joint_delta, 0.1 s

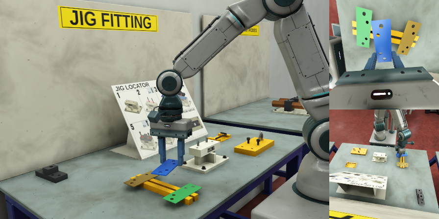R joints -27 15 12 117 -4 48 113, 395 256 76, 0 0 -100, 95 31 1, 44. Torso joints 395. Camera -159 858 376, 68 -71 -18, -73 -69 -4

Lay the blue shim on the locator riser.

R553481529511500512269490
